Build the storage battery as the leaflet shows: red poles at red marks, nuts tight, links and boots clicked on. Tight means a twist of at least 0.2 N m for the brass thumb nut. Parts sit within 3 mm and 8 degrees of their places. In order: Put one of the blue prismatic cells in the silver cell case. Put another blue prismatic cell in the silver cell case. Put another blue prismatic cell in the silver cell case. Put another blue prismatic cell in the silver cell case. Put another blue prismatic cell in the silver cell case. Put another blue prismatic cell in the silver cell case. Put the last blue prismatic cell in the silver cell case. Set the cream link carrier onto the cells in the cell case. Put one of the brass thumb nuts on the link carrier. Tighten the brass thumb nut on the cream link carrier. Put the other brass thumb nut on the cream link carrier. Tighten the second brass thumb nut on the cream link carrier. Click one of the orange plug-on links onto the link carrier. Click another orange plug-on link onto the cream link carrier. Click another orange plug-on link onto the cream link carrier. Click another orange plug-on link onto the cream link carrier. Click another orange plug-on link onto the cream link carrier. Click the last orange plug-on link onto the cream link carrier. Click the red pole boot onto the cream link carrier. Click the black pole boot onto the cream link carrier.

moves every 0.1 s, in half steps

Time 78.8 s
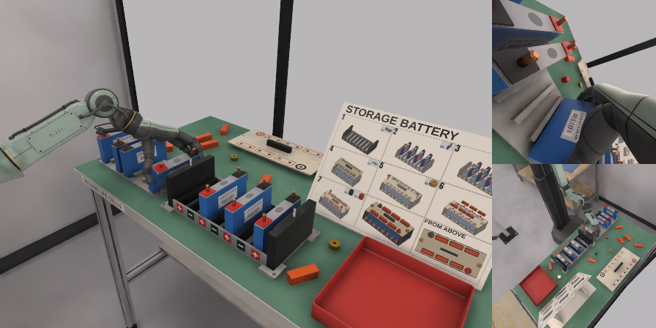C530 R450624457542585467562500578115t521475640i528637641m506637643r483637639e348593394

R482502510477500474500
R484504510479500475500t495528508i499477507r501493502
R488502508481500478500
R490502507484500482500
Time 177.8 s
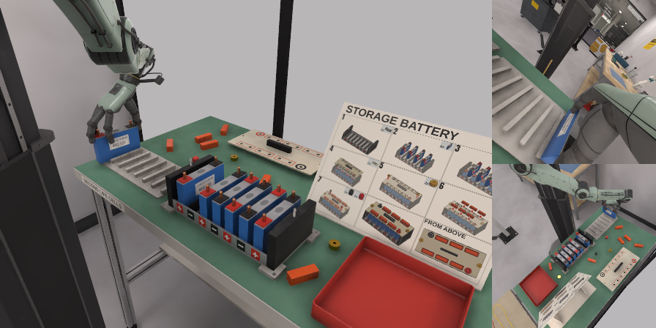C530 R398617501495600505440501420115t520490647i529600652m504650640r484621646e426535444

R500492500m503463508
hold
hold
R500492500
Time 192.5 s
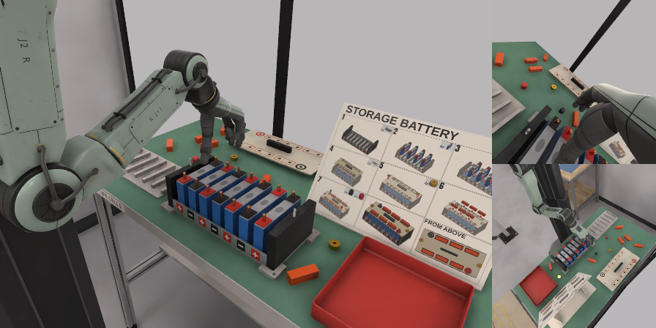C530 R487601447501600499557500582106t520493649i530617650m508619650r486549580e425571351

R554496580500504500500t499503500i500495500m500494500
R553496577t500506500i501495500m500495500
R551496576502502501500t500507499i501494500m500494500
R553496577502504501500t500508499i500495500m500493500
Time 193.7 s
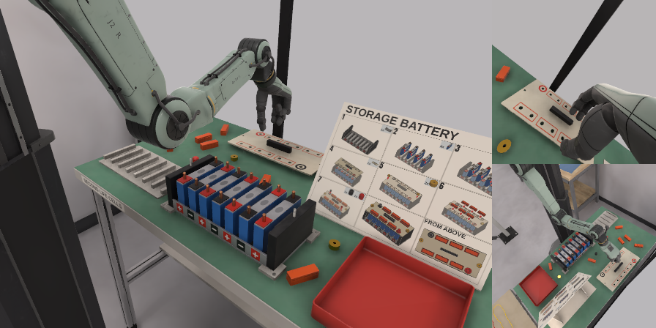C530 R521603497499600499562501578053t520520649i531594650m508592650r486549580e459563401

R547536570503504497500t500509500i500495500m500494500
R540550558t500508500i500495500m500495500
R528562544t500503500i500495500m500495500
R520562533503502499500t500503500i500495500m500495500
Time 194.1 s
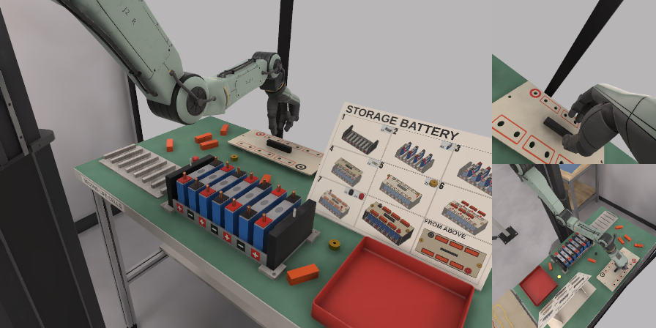C530 R531616511499600499564501577036t520529649i531584650m508585650r486549580e466555412

R510552518i500499500m500499500
R502536505t500512498i499495499m500495499r500500498
R498520499t500501500i500499500m501500500r500500499
Ri500499500m500499500r500500501
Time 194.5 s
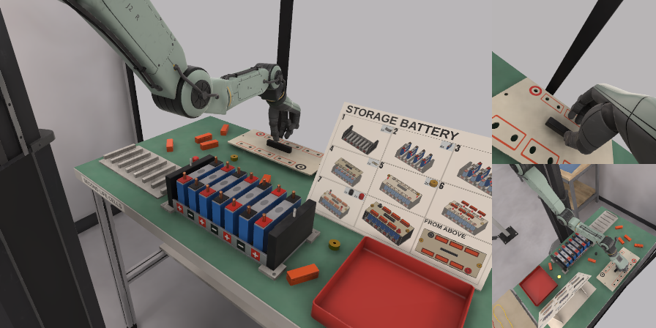C530 R532622513500600500564500577028t520535648i530581650m508582649r486549579e468553415

Rr500500501
hold
R500506500
R498518499t500499500
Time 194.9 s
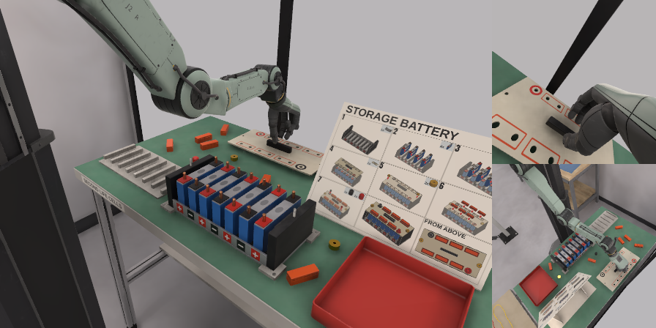C530 R532623513500600500564500577031t520531649i531582650m508582650r486549580e468553415

R498530499501500498500t500503500i500498500m500498500
R498534499t500503499i500499500m500499500
R498528499t501512497i500496499m500496499r500500498
R500514500t500502500i500499500m500498500r500499500
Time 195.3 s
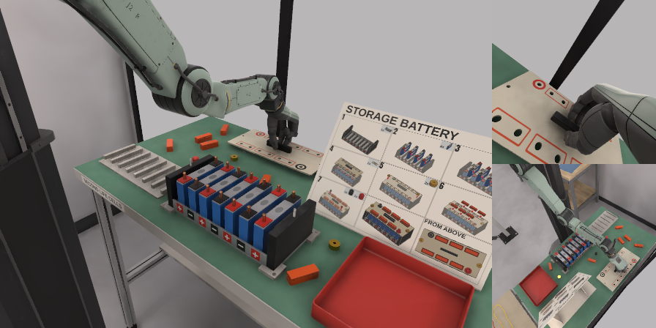C530 R531629513501600500564499577024t520536648i531580650m508580649r486549579e468553416

R500504500t499503501i500496501m500496501r500500501
R501500498t499503502i500493501m500494501r500500501
Rt500503500m500495500
Rt500505500i500494500m500494500
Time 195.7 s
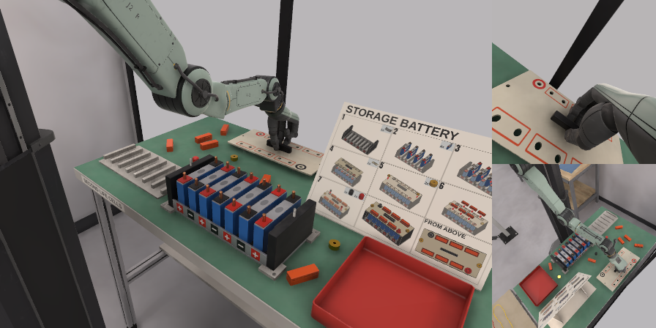C530 R531630513501600501564499577014t520540649i531574651m508574650r486548580e468553416

Rt500507498i500495499m500496499
Rt502521493i498489496m500491496r500500497
Rt504532486i497484493m499486492r500500496
R500496500t503527489i498486495m499488494
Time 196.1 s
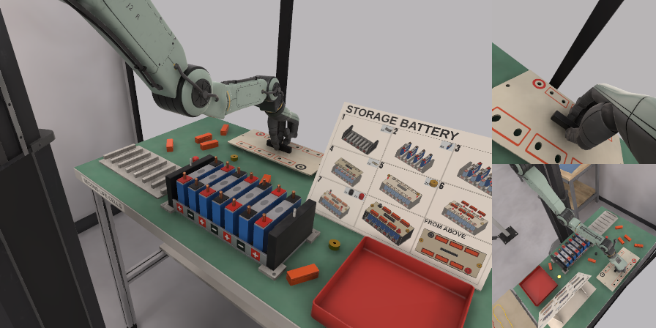C530 R531630513501600500564499577010t520543648i531572650m508572650r486548577e468553416

R500492500t503526490i498486495r500500496
R500484500
R500476500t503525491r500500497
R502470501t503524491i498487495r500501497
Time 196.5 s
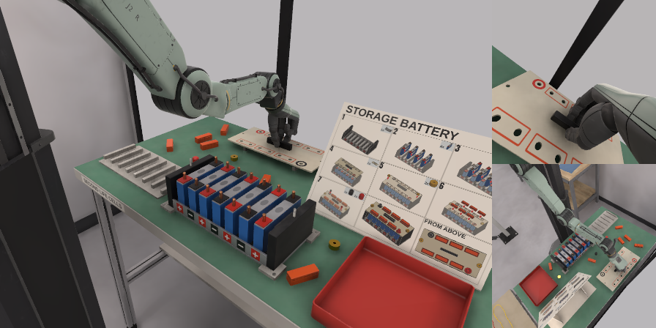C530 R531627513501600501564499577010t520543648i531572650m508572650r486548573e468553415

R500468500t503523491m500489495r500501497
R500470500t502523492r500501497
R500478500i497488496r500501497
R500488500t502522492
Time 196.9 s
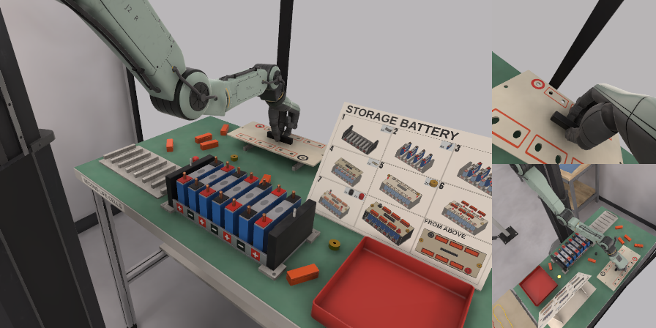C530 R532622513501600501564499577010t519542649i531571650m509572650r486550569e468554415

Rt503522492m499490496r500502498
hold
hold
R483490499500492500500
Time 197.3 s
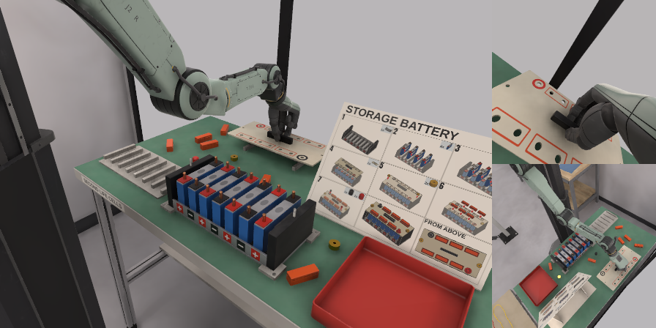C530 R531621513501600500564499577010t519542649i530572650m508572650r486552567e468554415

R462484496500480500500t503521493i499489496
R434482490500466500500
R407482486500454500500t502520493
R388484484499444502500m499491496
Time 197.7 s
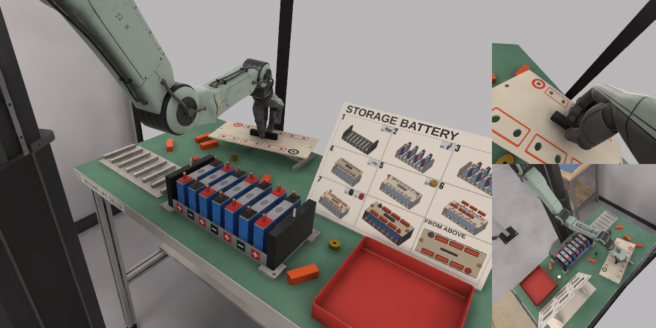C530 R514618511501600501539499592010t520542649i531572650m508572650r486552567e462559408

R382486483499440502500
R380490484499438502500
R380494484498438504500
R381496485498440504500
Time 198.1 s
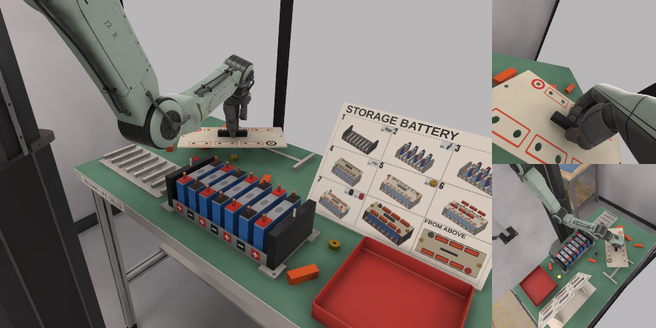C530 R490616508501600500498500600010t519542649i531572650m508572650r486552567e455564402

R381498485499440502500
R380498483499438502500
R380498483498438504500
R381498485498438504500
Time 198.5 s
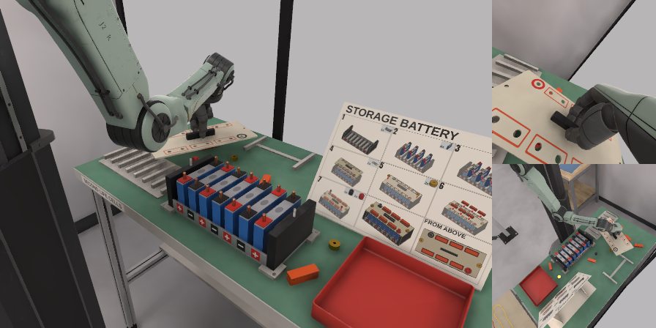C530 R464616505501600501453500588010t519542649i531571650m508572650r486552567e449565400

R379500486498438504500
R379502486498440504500
R381504487498440504500
R381506485499438502500
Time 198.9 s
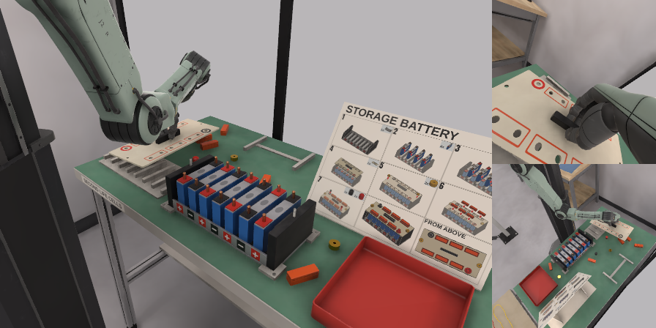C530 R433617502500600500415500553010t519542649i531571650m508572650r486552567e445564405

R380510483499438502500
R380516484498440504500
R386522485497444501500
R409530487499454502500
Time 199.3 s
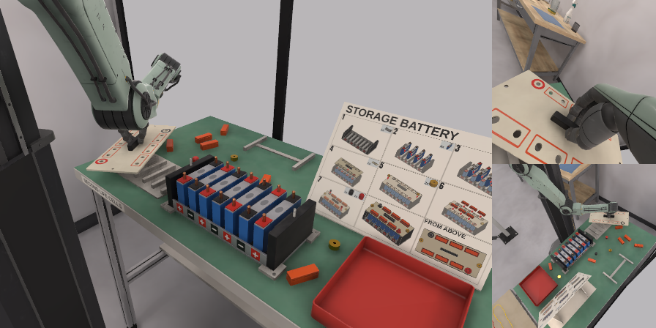C530 R408622498501600499401501511010t519542649i531571650m508572650r486552567e437561413

R438538491499468502500
R471534496499484502500
R495524498
R502512496
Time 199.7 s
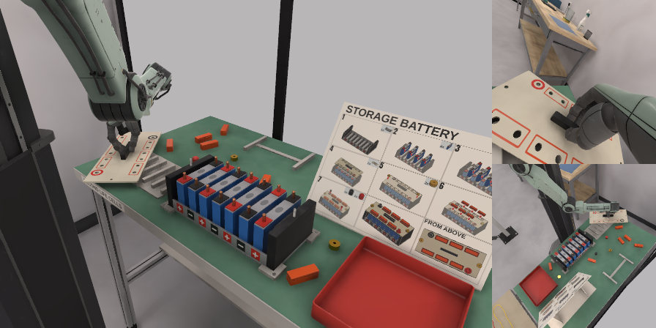C530 R402628497500600499400500500010t519542649i531571650m508572650r486552567e434558418

hold
hold
hold
R500502500t502510497i499495498m500495498
R500500500t500501500i500500501m500499500
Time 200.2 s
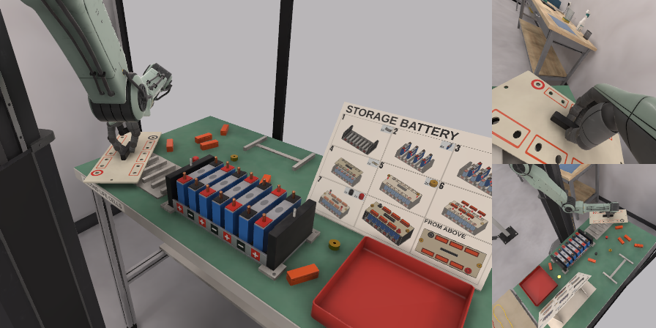C530 R402628497499600499400499500011t520542649i531572650m508572650r486552567e434558418

Rt500499500i500501500m500501500
R501500498
Rt500500499i500501499m500501499
R500496500t500499500i500501500m500501500
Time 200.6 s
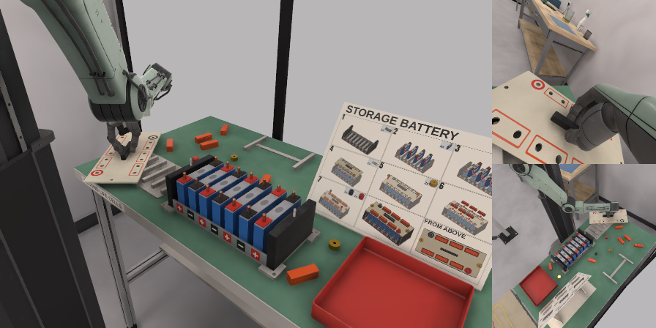C530 R402628497500600499400500500015t519540649i531574650m508574650r486552567e434558418

R500484500t500495500i500505500m500505500r500500501
R500470500t500491500i500508500m500508500r500498505
R501464498t500491500i500508500m500508500r500499506
R501466498m500504500r500499506
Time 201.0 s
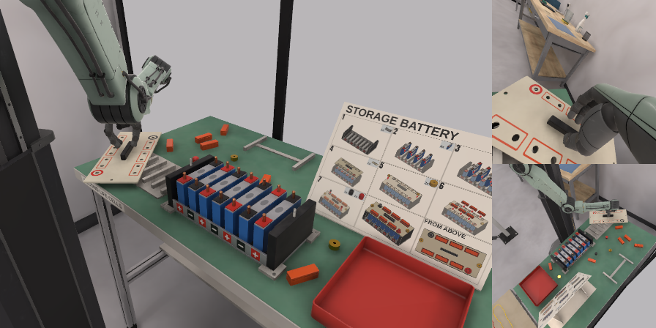C530 R402623497500600499400500500030t519532649i531581650m508582650r486550572e434559417

R500480500r500499506
R500494500r500498505
Rr500499504
hold
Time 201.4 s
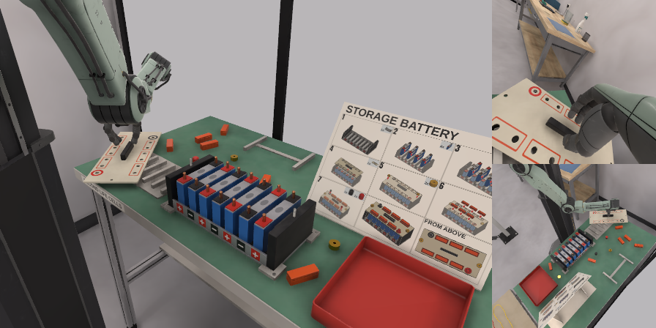C530 R402620497500600499400500500034t519530649i531583650m508583650r486549579e434559417

R500496500
R501482498500502500500
R506466496500504500500
R518450489500514500500
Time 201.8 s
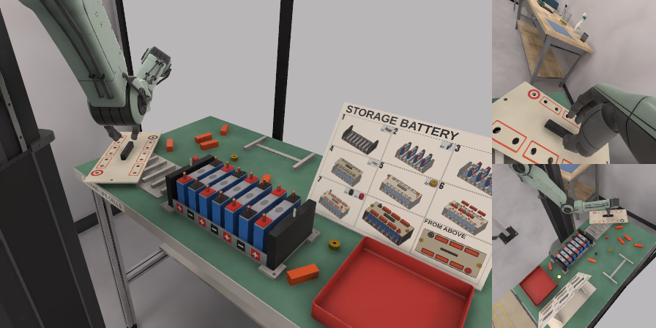C530 R403616497500600499400500502034t519530649i531583650m508583650r486549579e435559416

R532436482500526500500
R546438472500536500500
R560448466500548500500
R569458459497556501500
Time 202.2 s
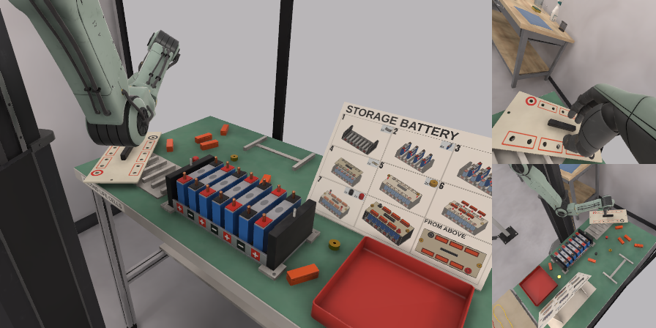C530 R413603491499600500404499529034t519530649i531583650m508583650r486549579e438565404

R575468455497560501500
R580478455498562499500t500501500i499499500m500499500
R582486452498564499500
R582490452498564499500
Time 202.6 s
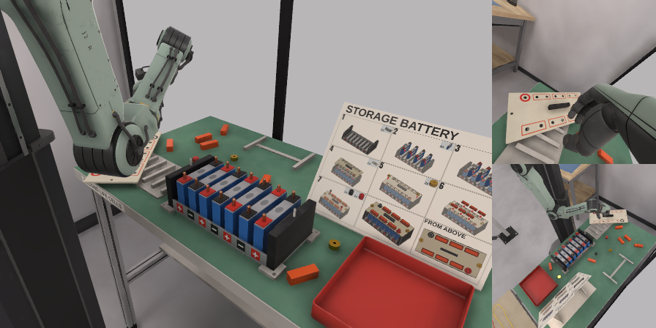C530 R432597480498600500433499574033t519530649i530582650m508582650r486549579e439571385

R582494452499564497500
R581498453499564497500
R581500453499566497500
R581502453499566497500
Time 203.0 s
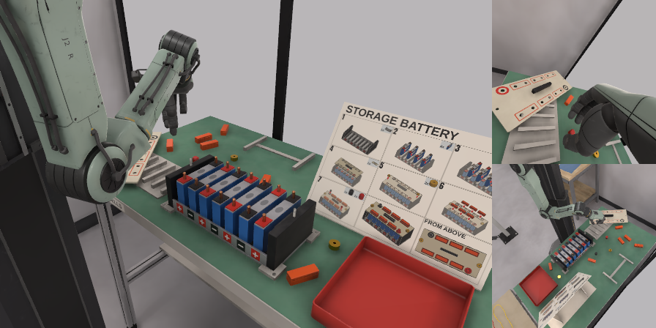C530 R451596470498600500477499597032t519530649i530582650m508582650r486549579e436573368

R581502453499564497500
R581500453501564498500
R583500454501564498500
R583502454499564497500
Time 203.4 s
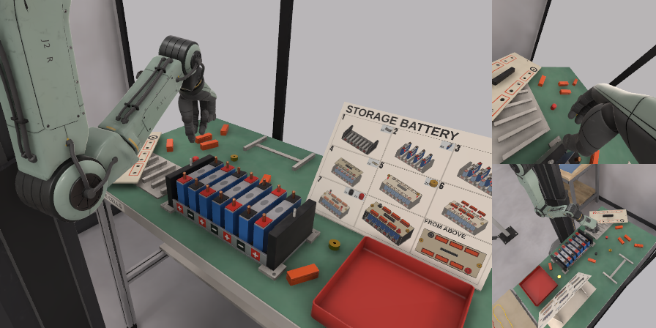C530 R469596459498600501526499597032t519530649i530582650m508582650r486549579e431572358

R582504452497566497500
R582504452499566497500
R583502454499564497500
R583502454497564497500
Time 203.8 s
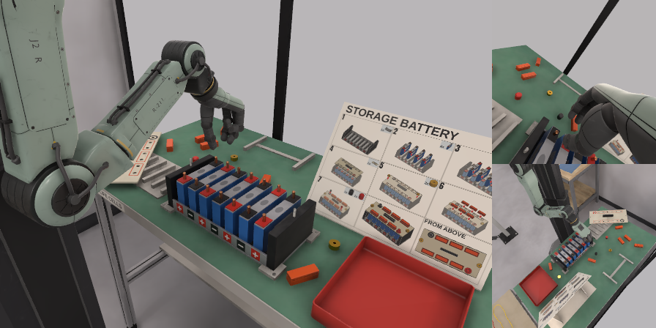C530 R485596449499600502564500577032t519530649i530582650m508582650r486549579e428572354

R583502452497566497500
R583500452499564497500i500499500
R583500452498564499500
R583500454498564499500
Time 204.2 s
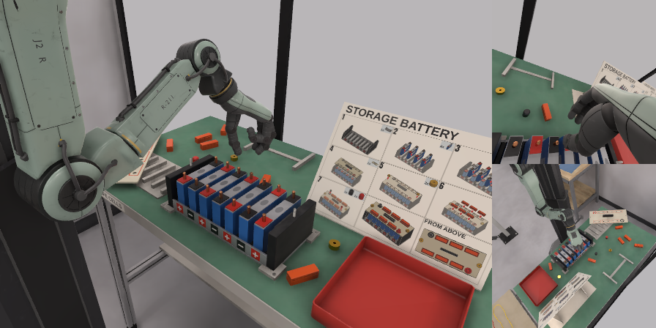C530 R503597438499600502593500537032t519530649i530581650m508582650r486549579e430572358

R580500455497564497500
R571500460497556497500
R551500471498542499500
R532500482498526499500
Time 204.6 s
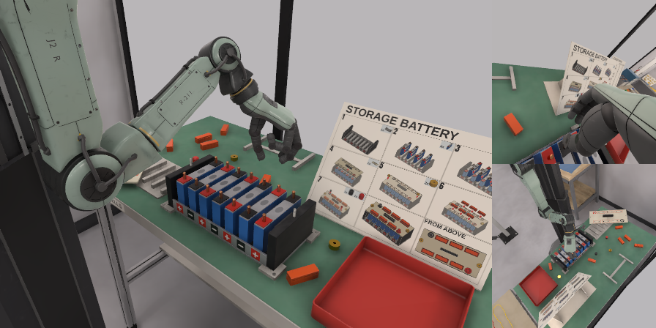C530 R519596429500600502600500494032t519530649i530581650m508582650r486549579e435573365

R515500491496512498500
hold
hold
hold
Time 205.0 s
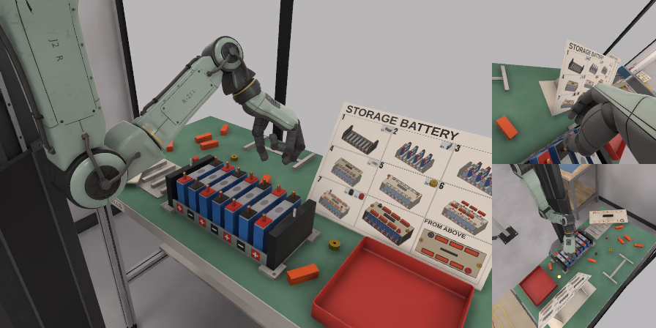C530 R520596428501600500600500491032t519530649i530581650m508582650r486549579e436573367

B499500503
B497500509
B495500516
B492500523
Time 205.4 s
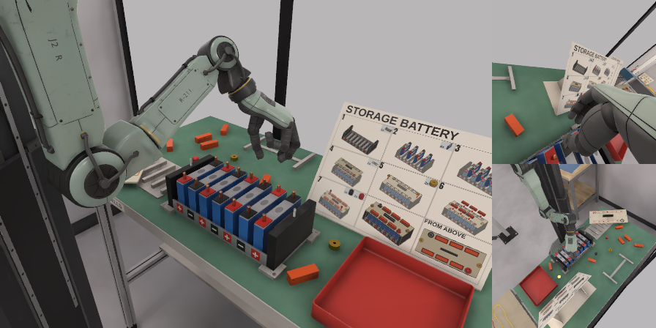C530 R518596431500600500600500494032t519530649i530581650m508582650r486549579e435573368

R497500501 B490500530
B488500537
B486499543
B484499548
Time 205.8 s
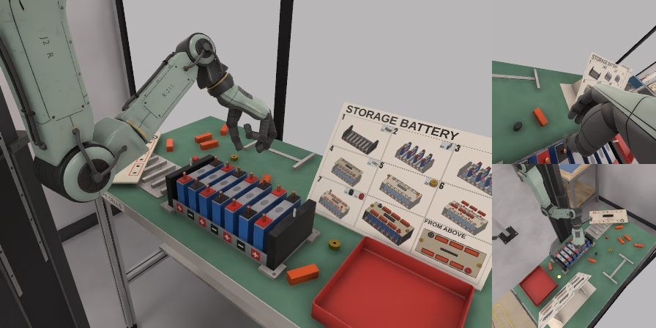C530 R504597443500600500600500505032t519530649i530581650m508582650r486549579e430573370

B483499551
R497500501 B481499555
B480499560
B479499563
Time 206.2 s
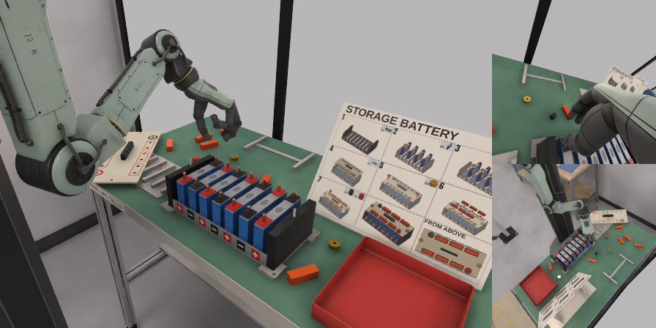C530 R478597460500600500597499524032t519530649i530581650m508582650r486549579e421573374

R500498500 B479499565
B478499565
B478498566
B478498566
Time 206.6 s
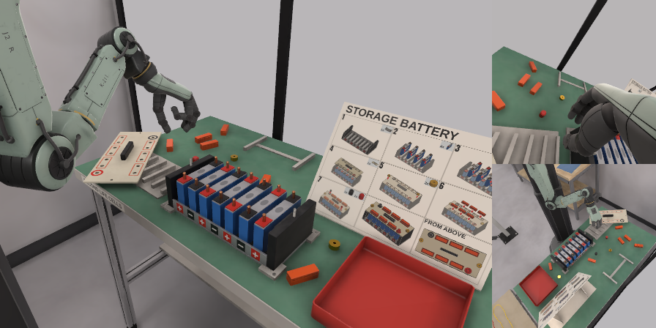C530 R448596472500600500590499544032t519530649i530581650m508582650r486549579e410573376

B479498563
B479499561
R501500498502500501500 B480499559
B481499557
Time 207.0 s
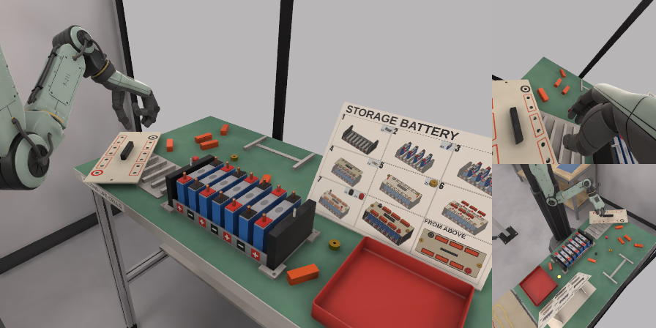C530 R423596476500600501581499558032t519530649i530581650m508582650r486549579e399573375

B483499553
B484499547
R502500501 B486499542
B488499536
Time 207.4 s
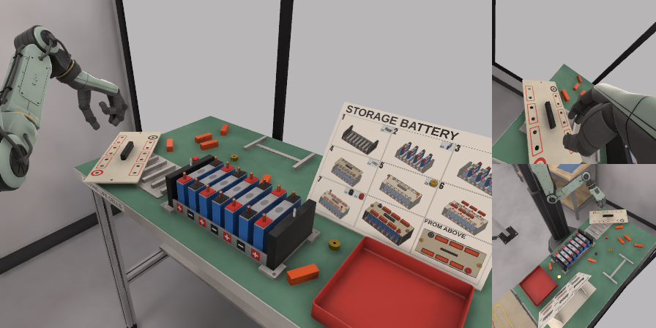C530 R397596477500600501570499571032t519530649i530581650m508582650r486549579e392573373

B490499530
B492499523
R502500501 B495499516
B497499509
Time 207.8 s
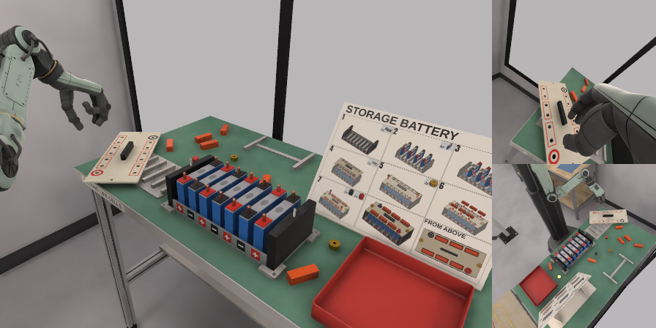C530 R387596476500600501566499575032t519530649i530581650m508582650r486549579e388573372

hold
hold
R510500511500512500500 B500500500
R521502527500528500500
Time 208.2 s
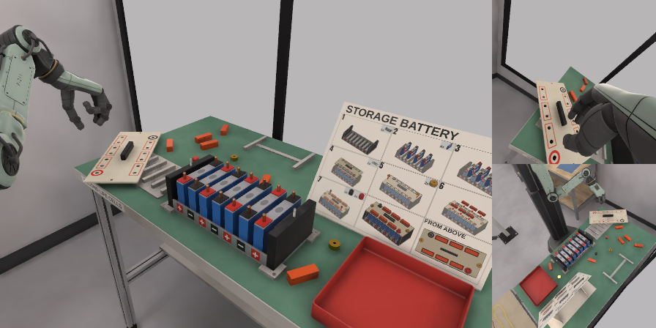C530 R388596477500600501568499573032t519530649i530581650m508582650r486549579e387573373

R533508544500548500500
R542514557498562499500
R547526561498566499500
R548536559498564499500
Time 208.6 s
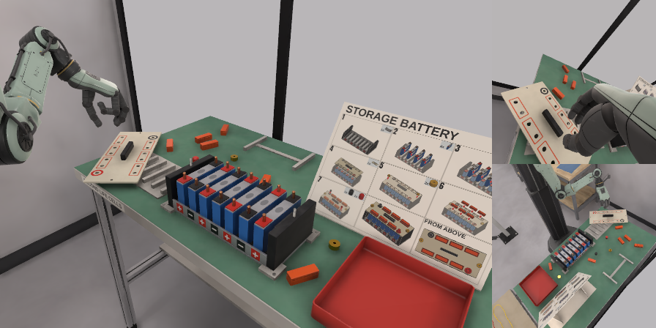C530 R396600488500600500593500538032t519530649i530581650m508582650r486549579e384570392

R540556547501554498500
R530574536501542498500
R521576525500530500500
R510560516500514500500
